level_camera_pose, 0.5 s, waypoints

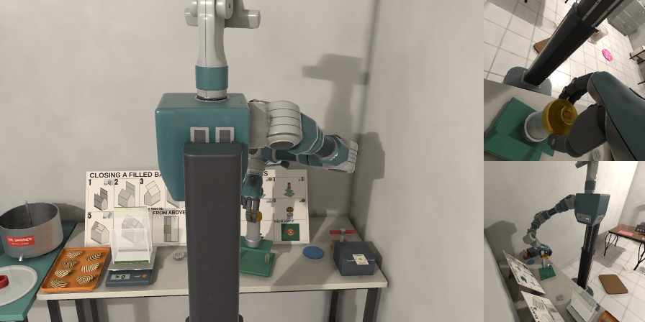R 56 715 1250, 0 100 0, -26 0 -96, 51, tips 15 14 124, 24 79 126, 6 81 125, -10 43 56, -22 42 51. Base. Camera 1688, 1 38 93, 100 -2 0
R514679562500600500474500404051t500500500i500500500m500500500r500500500l500500500 B500500500

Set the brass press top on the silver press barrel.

R514679562501600500404501472036t501516498i499490499m500490498
